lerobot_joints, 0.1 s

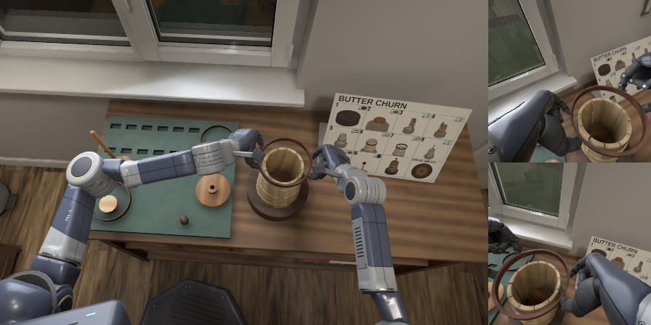R joints 64 99 -90 79 113 -50 17, 591 -285 293, -1 42 -91, 100 3 0, 25, tips 11 20 124, 14 77 125, 6 44 68, -10 40 60, -21 39 54. L joints 2 86 -73 73 51 -72 80, 585 -133 290, 2 -41 -91, -100 -4 0, 30, tips 15 -15 124, 15 -77 126, 7 -44 75, -10 -40 66, -22 -39 60. Torso joints 602. Base. Camera 187 -196 1195, 37 10 -92, 26 -97 0
{"right_j1.pos": 64.1, "right_j2.pos": 99.0, "right_j3.pos": -89.8, "right_j4.pos": 79.3, "right_j5.pos": 112.5, "right_j6.pos": -49.8, "right_j7.pos": 17.0, "right_grip.pos": 26, "right_thumb_x.pos": 11.2, "right_thumb_y.pos": 20.0, "right_thumb_z.pos": 124.1, "right_index_x.pos": 13.8, "right_index_y.pos": 76.5, "right_index_z.pos": 125.3, "right_middle_x.pos": 6.2, "right_middle_y.pos": 43.6, "right_middle_z.pos": 67.7, "right_ring_x.pos": -9.5, "right_ring_y.pos": 40.3, "right_ring_z.pos": 60.2, "right_little_x.pos": -20.7, "right_little_y.pos": 39.5, "right_little_z.pos": 54.4, "left_j1.pos": 1.9, "left_j2.pos": 85.8, "left_j3.pos": -73.1, "left_j4.pos": 72.5, "left_j5.pos": 51.5, "left_j6.pos": -72.2, "left_j7.pos": 80.5, "left_grip.pos": 31, "left_thumb_x.pos": 15.4, "left_thumb_y.pos": -15.2, "left_thumb_z.pos": 124.2, "left_index_x.pos": 15.0, "left_index_y.pos": -76.9, "left_index_z.pos": 125.6, "left_middle_x.pos": 6.6, "left_middle_y.pos": -43.7, "left_middle_z.pos": 74.7, "left_ring_x.pos": -10.0, "left_ring_y.pos": -40.3, "left_ring_z.pos": 66.4, "left_little_x.pos": -21.6, "left_little_y.pos": -39.4, "left_little_z.pos": 59.9, "t1.pos": 602.1, "forward.pos": 0.0, "left.pos": 0.0, "turn_left.pos": 0.0}

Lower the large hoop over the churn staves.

{"right_j1.pos": 64.0, "right_j2.pos": 98.9, "right_j3.pos": -89.9, "right_j4.pos": 79.7, "right_j5.pos": 112.7, "right_j6.pos": -49.8, "right_j7.pos": 17.2, "right_grip.pos": 27, "right_thumb_x.pos": 15.3, "right_thumb_y.pos": 18.8, "right_thumb_z.pos": 124.3, "right_index_x.pos": 15.3, "right_index_y.pos": 74.4, "right_index_z.pos": 125.3, "right_middle_x.pos": 6.2, "right_middle_y.pos": 44.0, "right_middle_z.pos": 69.1, "right_ring_x.pos": -9.5, "right_ring_y.pos": 40.8, "right_ring_z.pos": 61.8, "right_little_x.pos": -20.8, "right_little_y.pos": 39.9, "right_little_z.pos": 55.9, "left_j1.pos": 1.4, "left_j2.pos": 85.8, "left_j3.pos": -73.1, "left_j4.pos": 72.4, "left_j5.pos": 51.3, "left_j6.pos": -71.9, "left_j7.pos": 81.0, "left_grip.pos": 16, "left_thumb_x.pos": 23.4, "left_thumb_y.pos": -21.2, "left_thumb_z.pos": 124.0, "left_index_x.pos": 16.5, "left_index_y.pos": -73.7, "left_index_z.pos": 125.4, "left_middle_x.pos": 6.7, "left_middle_y.pos": -43.8, "left_middle_z.pos": 74.1, "left_ring_x.pos": -10.0, "left_ring_y.pos": -40.3, "left_ring_z.pos": 66.4, "left_little_x.pos": -21.3, "left_little_y.pos": -39.4, "left_little_z.pos": 59.2, "t1.pos": 602.1, "forward.pos": -0.1, "left.pos": 0.1, "turn_left.pos": 0.0}
